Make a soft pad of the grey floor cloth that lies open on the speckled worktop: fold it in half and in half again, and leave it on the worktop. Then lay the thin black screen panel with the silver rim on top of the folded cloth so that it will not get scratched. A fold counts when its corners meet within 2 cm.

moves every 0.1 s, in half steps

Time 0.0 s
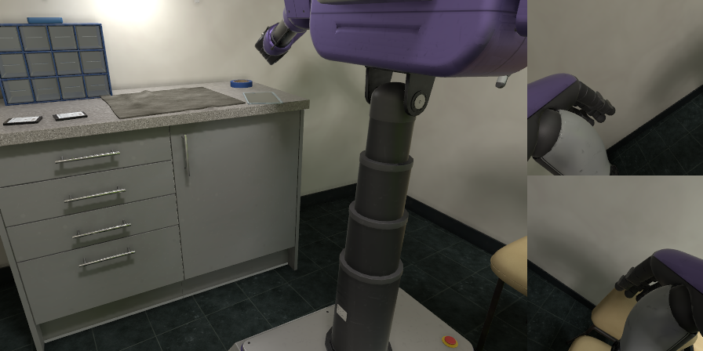C523 R713543562500600500589500546168t526482716i537682718m507683719r478684713l451681680e740472439 L635523689500600500411500454168t526519716i537318718m507317719r478316713l451319680e509524660

R499498498 L496500498
Li499500500m500503500
Li496500500m500534497r500518502l500504502
L496498498i493500500m501577474r501572489l503539511
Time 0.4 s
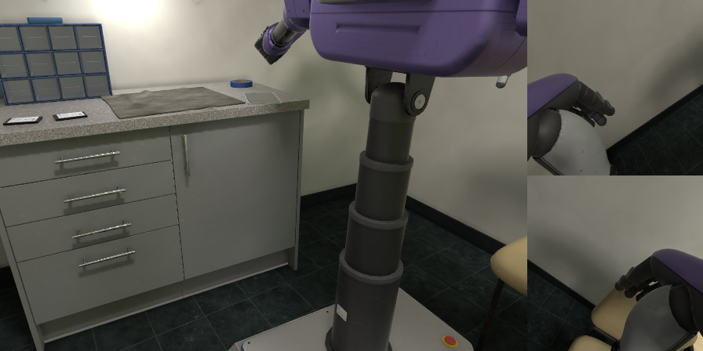C523 R713543562500600500589500546168t526482716i537682718m507683719r478684713l451681680e740472439 L635523689499600500411500454163t526518716i534318718m507340718r478329714l451323682e509523660

R496498498 Li492500499m503593433r503602448l510593492
Li494500499m503565426r504585407l513605443
Lm503526449r503537421l509565421
Lm501506481r501506459l502516440
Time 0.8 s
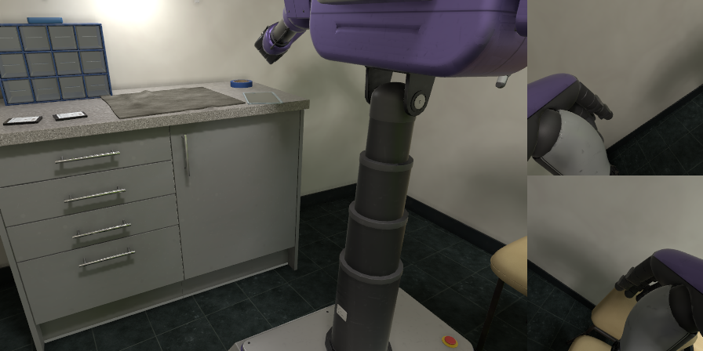C523 R713543562500600500589500546168t526482716i537682718m507683719r478684713l451681680e740472439 L635523689499600501412500453119t526519716i527324719m511423639r482430621l463435620e509523660

Lm501502489l500499478
Lm500500492r501500497l501500496
Ll501500497
R499492498e502518496 L496494498l501500497
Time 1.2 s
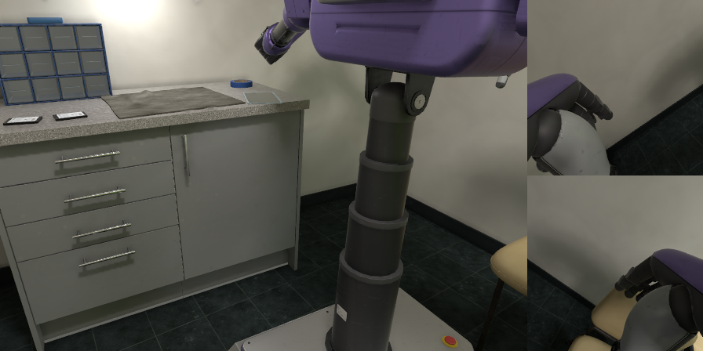C523 R713543562500600500589500546168t526482716i537682718m507683719r478684713l451681680e740472439 L635523689499600500411500453119t526519716i527324719m511424630r483430616l463433608e509523660

R499484498e500528500 L496484498e509474508
R496476498e498526501 L498474497l501499498e507460509
R496470498e496516501 L498468497e507452509
R497462500e496506501 L496462498l500499498e508448507
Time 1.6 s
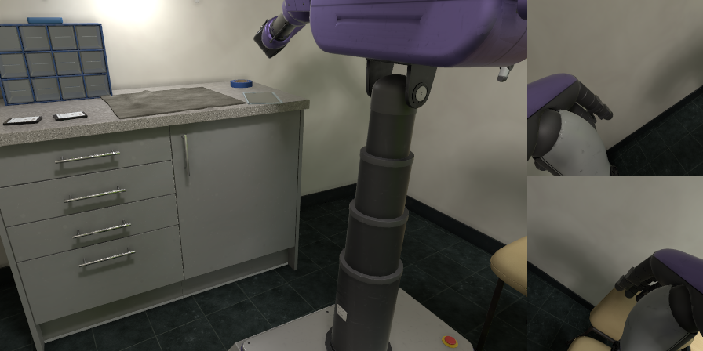C523 R713537561500600500589500546168t526482716i537682718m507683719r478684713l451681680e740474439 L635517689499600500411499454119t526519716i527324719m511424630r483430616l463433606e508517660

R497454500e494500499 L496456498l500499498e508444507
R496450498e494494502 L496448498l500499499e507438509
R496446498e494492502 L495444496e510434513
R497452500e494490502 L496450498e510442510
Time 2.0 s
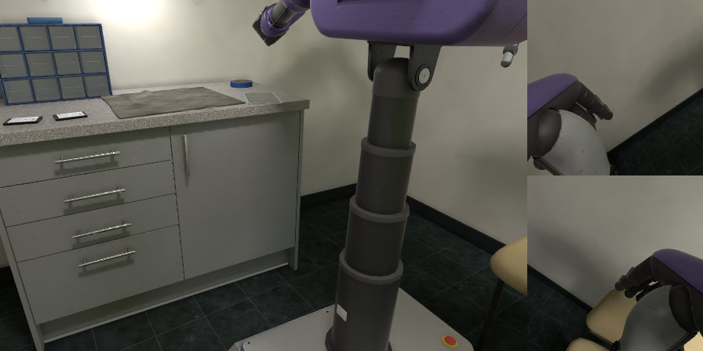C523 R713527562500600500589500546168t526482716i537682718m507683719r478684713l451681680e738472439 L635507689499600500411499454119t526519716i527324719m511424630r483430616l463432604e507505661

R497460500e494488499 L496458498e511450507
R497460500e494486499 L496462498e512452506
R496458498e494484499 L496458498e511448507
R496456498e494482499 L498456497e512444509
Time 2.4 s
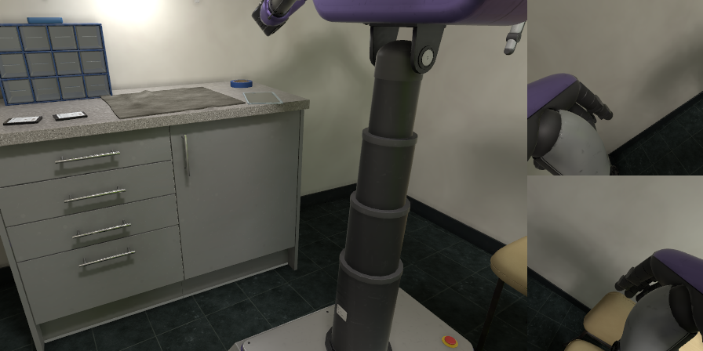C523 R713516562500600500589500546168t526482716i537682718m507683719r478684713l451681680e737467440 L635497689499600500411499454119t526519716i527324719m511424630r483430616l463432605e506495661

R496460498e494482499 L496458495e513448507
R497458500e496482498 L496458498e513448507
R497456500e494482499 L496456498e512446509
R496456498e494480499 L496458498e513446507
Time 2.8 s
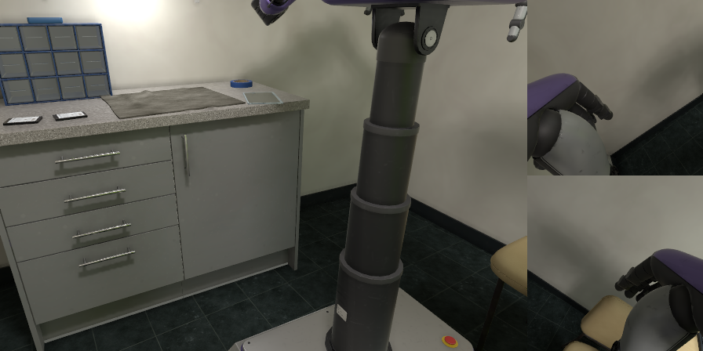C523 R713507562500600500589500546168t526482716i537682718m507683719r478684713l451681680e736461440 L635488689499600500411500454119t526519716i527324719m511424630r483430616l463432605e505485661

R496458498e496480498 L495458496e513446507
R498456497e496480498 L495456496e513446507
R497454500e494480499 L496454498e515444509
R497452500e496478501 L496452498e513440510
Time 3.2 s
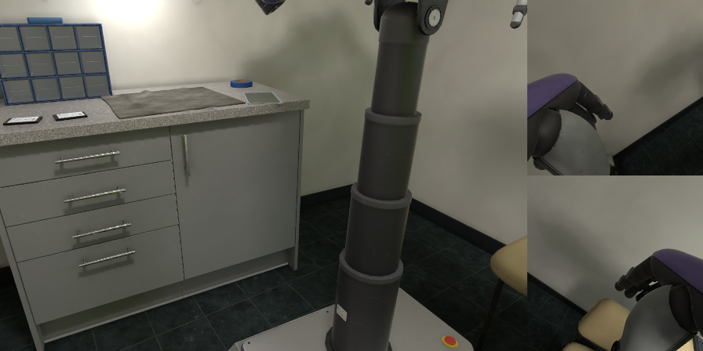C523 R713499562500600500589500546168t526482716i537682718m507683719r478684713l451681680e735456441 L635479689499600500411500453119t526519716i527324719m511424630r483430616l463432605e505475661

R496458498e496480501 L496458498e513444510
R496462498e494482499 L495464496e515452509
R496464498e494484499 L496464495e516454508
R497460500e493482501 L498458497e515448509
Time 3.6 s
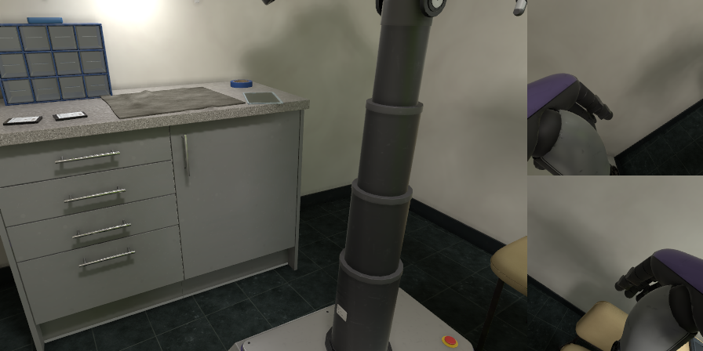C523 R713489561500600500589500546168t526482716i537682718m507683719r478684713l451681680e734450441 L635470689499600500411500453119t526519716i527324719m511424630r483430616l463432605e504466661

R497456500e493480501 L496456498e515442509
R496452498e491480502 L495454496e515440509
R496454498e491484502 L495454496e515442509
R496458498e491486502 L495456496e515442509
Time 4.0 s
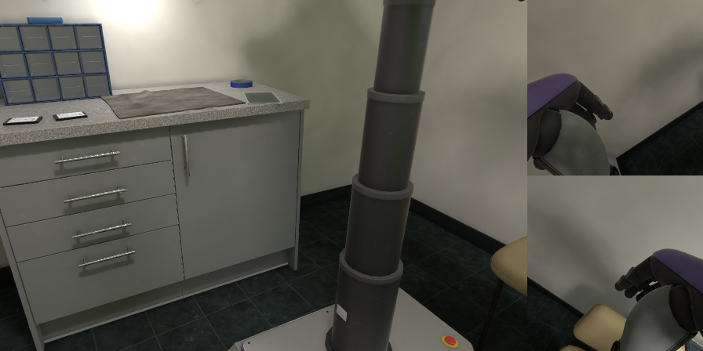C523 R713479562500600500589500546168t526482716i537682718m507683719r478684713l451681680e732446442 L635459689499600500411500453119t526519716i527324719m511424630r483430616l463432605e503455661

R496462498e491488502 L496462498e515446509
R497468500e490492500 L496470498e513452507
R497476500e488500501 L495478496e513458507
R496486498e488514501 L495486496e515468509
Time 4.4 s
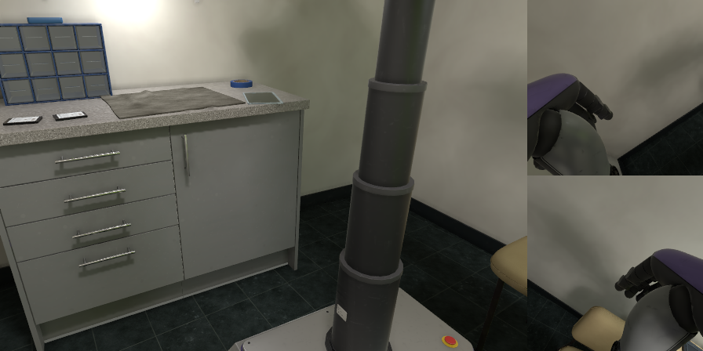C523 R713473562500600500589500546168t526482716i537682718m507683719r478684713l451681680e729443443 L635454689499600500411500453119t526519716i527324719m511424630r483430616l463432605e502447660

Re490520503
hold
hold
hold
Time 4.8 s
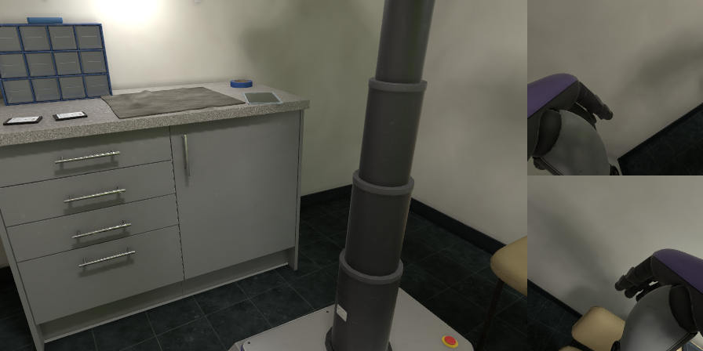C523 R713473562500600500589500546168t526482716i537682718m507683719r478684713l451681680e728446444 L635454689499600500412500453119t526519716i527324719m511424630r483430616l463432605e502446660

hold
hold
hold
hold
hold
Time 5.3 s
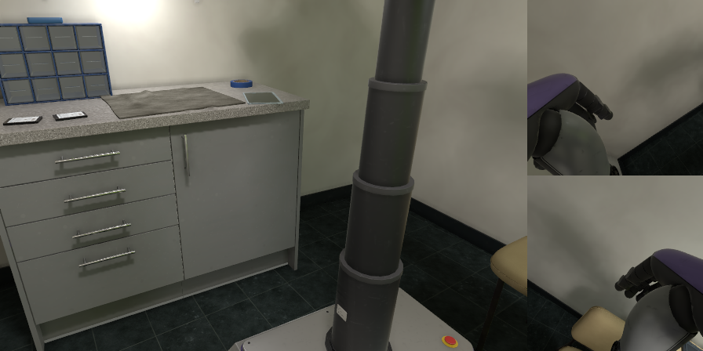C523 R713473562500600500589500546168t526482716i537682718m507683719r478684713l451681680e728446444 L635453689499600500412500453119t526519716i527324719m511424630r483430616l463432605e502446660

L475512497500498500500t500498500i500501500
L453528498500494500500t500490501i500509500
R494496499 L439542499499494498500t500484501i500510499
L434548500498494501500t500485501
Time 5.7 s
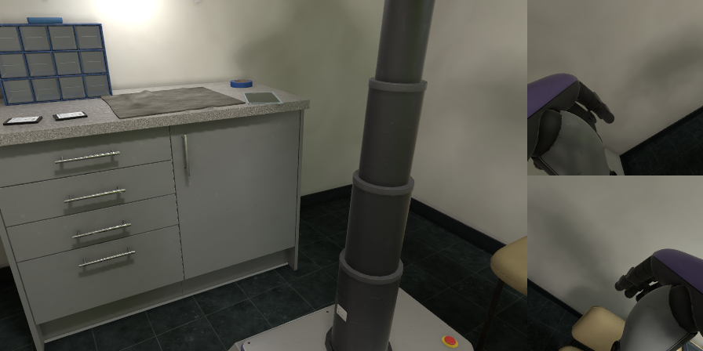C523 R713473562500600500589500546168t526482716i537682718m507683719r478684713l451681680e728446444 L624460690503600501414503449100t527505717i527335720m511424630r483430616l463432605e497458653

L429554500498492504500t499486500i499509499
L423558499498492507500t499488500i499507500
L418560498497492510500t500494500i500507500
L414562501497490510500
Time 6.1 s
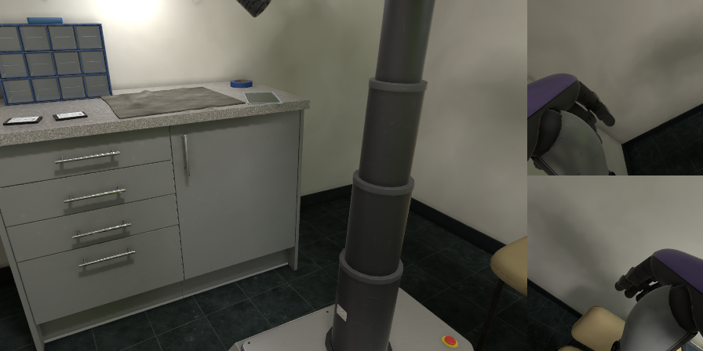C523 R713473562500600500589500546168t526482716i537682718m507683719r478684713l451681680e728446444 L609471691504600501418504443084t526493718i526343719m511424630r483430616l463432605e490478637

L413562502497490510500t500494501i500508501m500500497r500500498l501500498
L414562503496490508500t500498500i500501500m500501500r499500500l501500500
L412562505498490507500m500500501
L411562503498490507500i500500499r500500501l500500501
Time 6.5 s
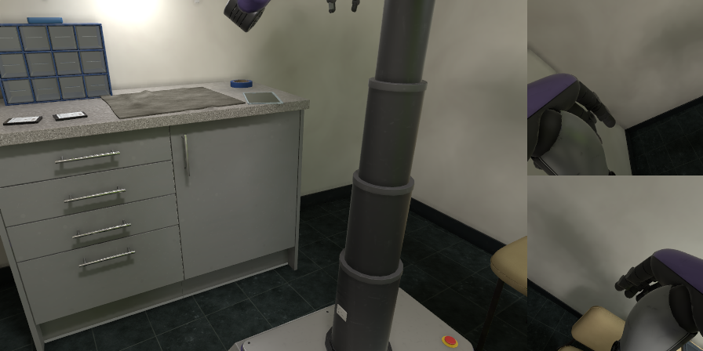C523 R713473562500600500589500546168t526482716i537682718m507683719r478684713l451681680e728446444 L587487692503600501424503436080t526491718i526345719m511424630r482430616l463432604e481491619

L407560501498488507500t500493500i500511500
L405556498498484507500t500488500i500514500
L404552494498482507500t500488500i500507501
L401548490498480507500t500501500
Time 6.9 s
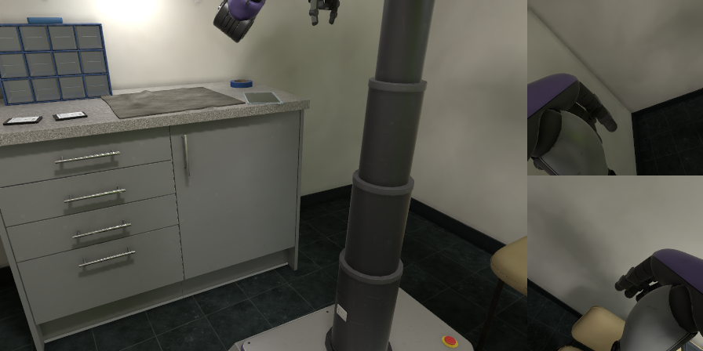C523 R713473562500600500589500546168t526482716i537682718m507683719r478684713l451681680e728446444 L566499692503600501432502427063t526479718i526357720m511424630r483430616l463432604e474499600

L397546488496478505500t500493500i500510500m500500497r500500498l501500498
L397544488498478504500t500497500i500503500m500500499r499500500l501500500
L400544489498478504500r500500501
L399546490499478506500m500500502r500500501l500500501
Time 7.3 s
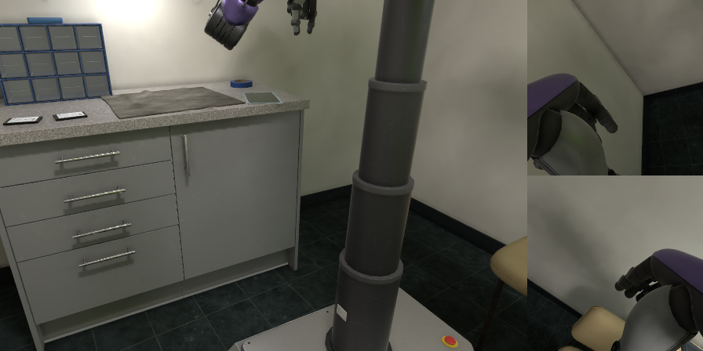C523 R713473562500600500589500546168t526482716i537682718m507683719r478684713l451681680e728446444 L544509690503600501446502416058t526477718i526360720m511424629r483430616l463432604e469504579

L399546490498478504500m500500501
L397546488498478504500
L397546488498476504500
L399546487498476504500t500499500i500501500
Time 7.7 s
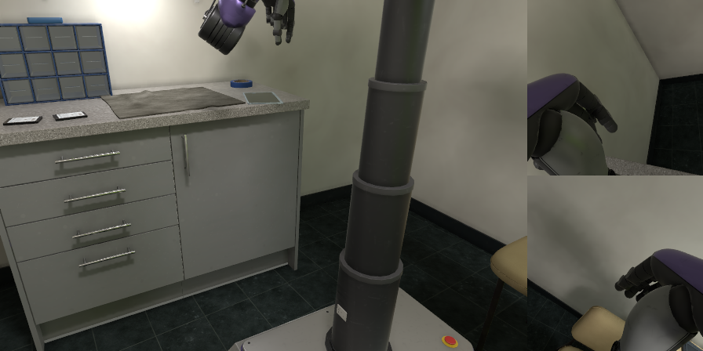C523 R713473562500600500589500546168t526482716i537682718m507683719r478684713l451681680e728446444 L522519687503600500461501408059t526477718i526360720m511424630r483430616l463432604e467506561

L397542481498476504500t500495500i500505500
L397534471498474504500
L399526462501472504500t500495500i500505500
L401520450501472504500t500496500i500504500
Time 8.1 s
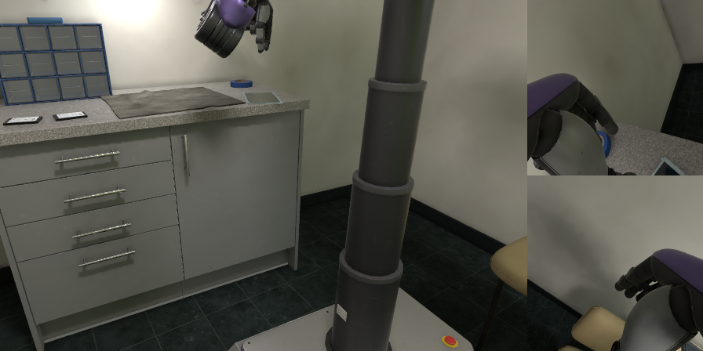C523 R713473562500600500589500546168t526482716i537682718m507683719r478684713l451681680e728446444 L500526681502600501480501402051t527471718i526365720m511424630r483430616l463432604e467507544

L402514445498472504500i500505499m500500499r500500499l501500499e515506448
L402514445498470504500t500489498i501512498m500500495r500499495l501499496
L406516447497470502500t500498500i500503500m501500500r500500499l501500500
L404516445497472502500t500501500i500497500m500500502r500500502l500500501
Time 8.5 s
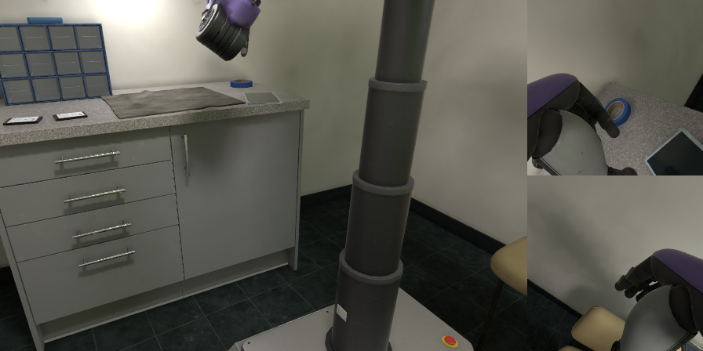C523 R713473562500600500589500546168t526482716i537682718m507683719r478684713l451681680e728446444 L482528670502600501500501400039t527464717i527374718m511424627r483429613l463431602e471507527

L403514446497472502500i499494501r500500503
L403514446497472502500l500500501
L408514447495472504500
L414514451496474505500e518506481
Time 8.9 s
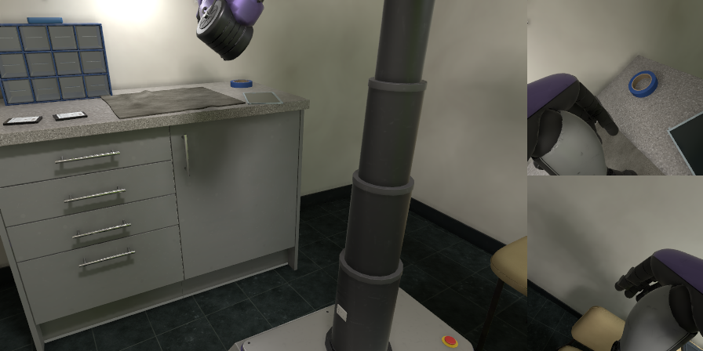C523 R713473562500600500589500546168t526482716i537682718m507683719r478684713l451681680e728446444 L459531657502600501524500403046t527468717i526368719m511424630r483430616l463432604e474506514

L437510465498480504500
L472506484
hold
hold
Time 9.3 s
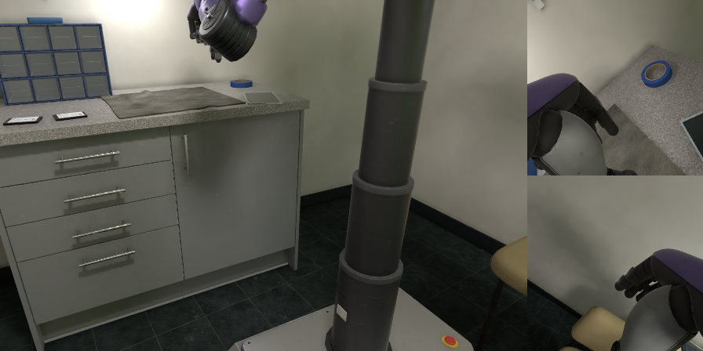C523 R713473562500600500589500546168t526482716i537682718m507683719r478684713l451681680e728446444 L454532654501600501530501405046t527468717i526368719m511424630r483430616l463432604e476506510

hold
hold
hold
L496500498
hold
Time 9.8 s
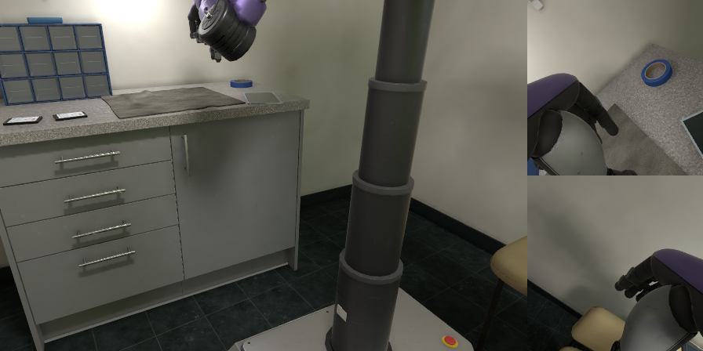C523 R713473562500600500589500546168t526482716i537682718m507683719r478684713l451681680e728446444 L453532654500600500530500405046t527468717i526368719m511424630r483430616l463432604e476506511

hold
L494500495500498500500
L472502474500490500500e541530517
L449506451500482500500e580554519
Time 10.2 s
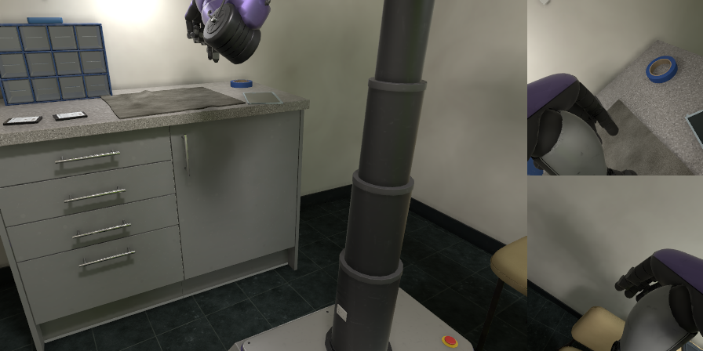C523 R713473562500600500589500546168t526481716i537682718m507683719r478684713l451681680e728446444 L451532652500600500533500406046t527468717i526368719m511424630r483430616l463432604e479508511

L434508435500476500500e602564527
L427510425497472500500e610564544
L423512423496470501500e607558559
L424514425494468502500e598552574
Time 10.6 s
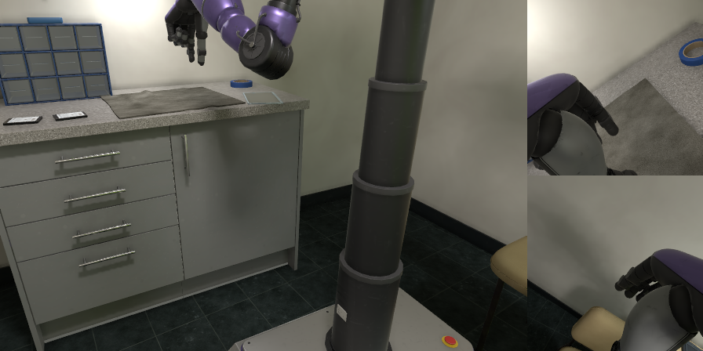C523 R713473562500600500589500546168t526482716i537682718m507683719r478684713l451681680e728446444 L434533635502600503553502415046t527468717i526368719m511424630r483430616l463432604e501520516

L424514425492468503500e587546587
L424514425492470503500e578538597
L424512425491470502500e568530607
L424514425490470503500e558522614
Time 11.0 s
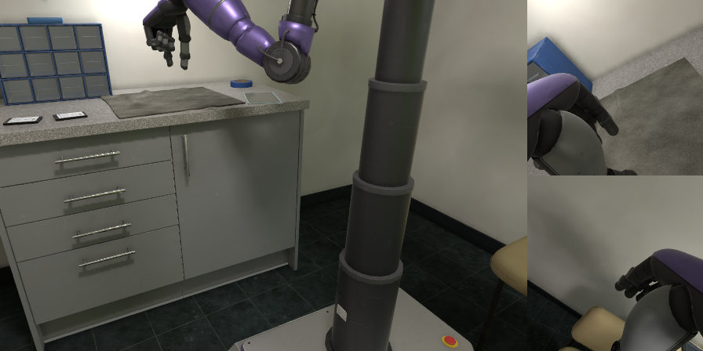C523 R713473561500600500589500546168t526482716i537682718m507683719r478684713l451681680e728446444 L418536618502600504571502430046t527468717i526368719m511424630r483430616l463432604e517528534

L427518422490470503500e544512590
L430520420490470503500e526506540
L431522417491470505500e516502505
L431522417492470506500e516502495
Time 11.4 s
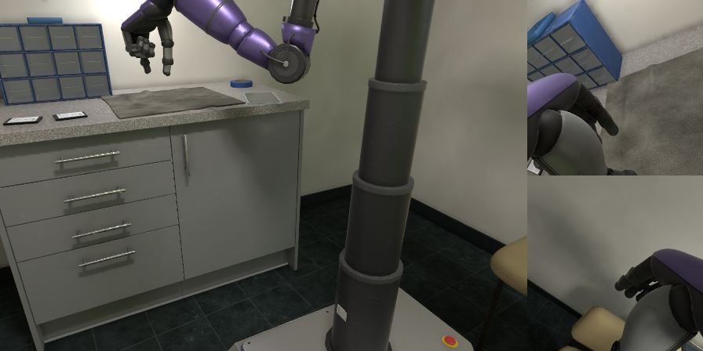C523 R713473561500600500589500546168t526482716i537682718m507683719r478684713l451681680e728446444 L403540601502600502585500447046t527468717i526368719m511424630r483430616l463432604e520529544

L432524416494470505500e516502495
L433524417494470505500e511502489
L437522422495472504500e508500474
L440520425496474505500
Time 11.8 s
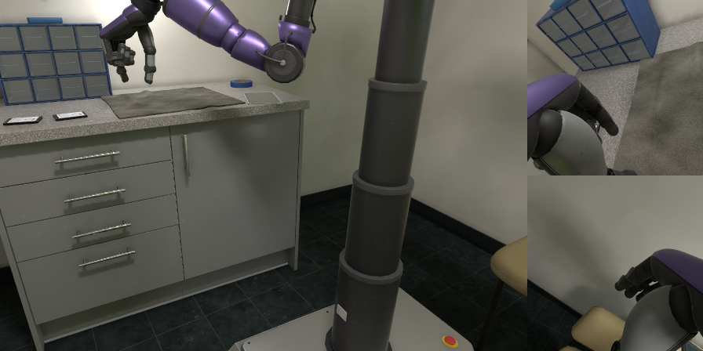C523 R713473562500600500589500546168t526482716i537682718m507683719r478684713l451681680e728446444 L389545584502600502594499466046t527468717i526368719m511424630r483430616l463432604e516528541

L451516440496480505500
L464512457496486505500
L481506479496492505500
L494502492496496505500
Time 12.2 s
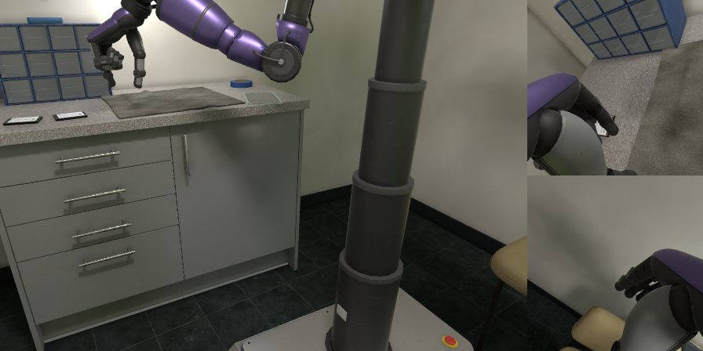C523 R713473562500600500589500546168t526482716i537682718m507683719r478684713l451681680e728446444 L383547577500600502597500474046t527468717i526368719m511424630r483430616l463432604e514528539

L498500497
hold
hold
hold
L497502500
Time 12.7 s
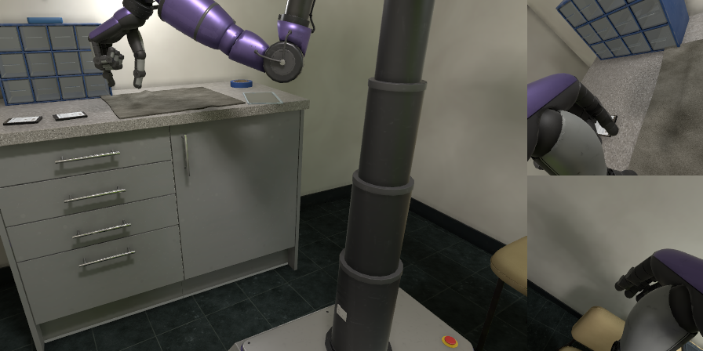C523 R713473562500600500589500546168t526482716i537682718m507683719r478684713l451681680e728446444 L383547577499600500597501475046t527468717i526368719m511424630r483430616l463432604e515528539

L497502500
hold
hold
L495524491t500498500i500502500
L492548483e542510518
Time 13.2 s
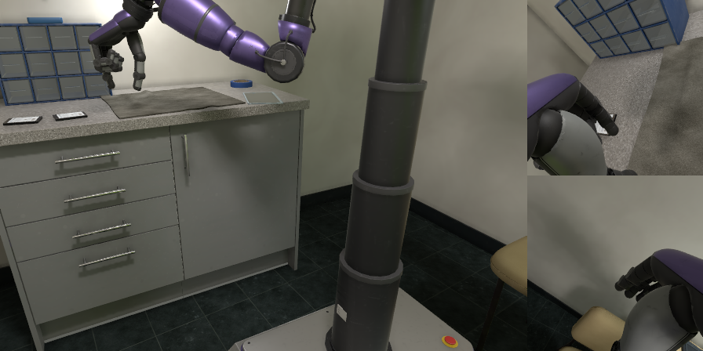C523 R713473562500600500589500546168t526482716i537682718m507683719r478684713l451681680e728446444 L383550575499600500597501475045t526467717i526369719m511424630r483430616l463432604e516528538

L492570476e554512527
L492578476e556510520
L495570484500502503500e554508511
L497552490
